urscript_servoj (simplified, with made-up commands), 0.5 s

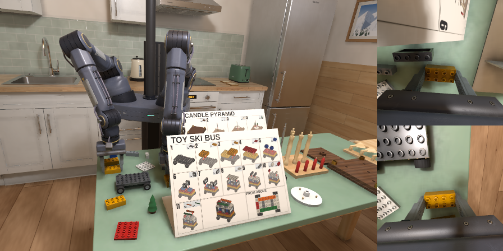R joints -10 72 8 92 -55 33 38, 453 -30 779, 0 0 -100, 44 -90 0, 63. L joints -7 65 -23 94 2 22 110, 482 223 782, 0 0 -100, 91 41 0, 62. Torso joints 595. Base. Camera 1252 353 1298, -94 -8 -34, -11 99 6
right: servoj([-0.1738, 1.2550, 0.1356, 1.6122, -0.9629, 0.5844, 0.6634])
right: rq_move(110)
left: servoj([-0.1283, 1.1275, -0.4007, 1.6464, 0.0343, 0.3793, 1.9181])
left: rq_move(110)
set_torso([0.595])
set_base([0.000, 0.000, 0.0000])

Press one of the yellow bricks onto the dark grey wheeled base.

right: servoj([-0.1743, 1.2383, 0.1416, 1.6213, -0.9548, 0.5950, 0.6572])
right: rq_move(133)
left: servoj([-0.1444, 1.1145, -0.4098, 1.6541, 0.0353, 0.3914, 1.9237])
left: rq_move(132)
set_base([0.000, 0.000, 0.0001])
